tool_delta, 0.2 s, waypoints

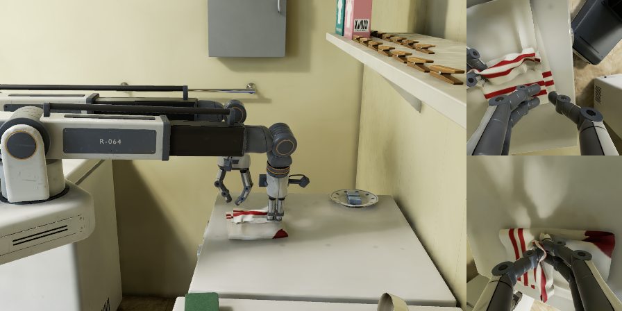R 105 543 1267, -4 94 33, 4 33 -94, 0, tips 0 -8 146, 12 5 146, -12 4 147. L -1 520 1332, -1 100 0, -96 -1 29, 11, tips 0 15 145, 12 -14 147, -12 -14 147. Camera 575, 0 28 96, 100 1 0

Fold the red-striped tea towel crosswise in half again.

R500501500t500509496i500493498m500494497 L496503504500500470499t500500500i500500500m500500500
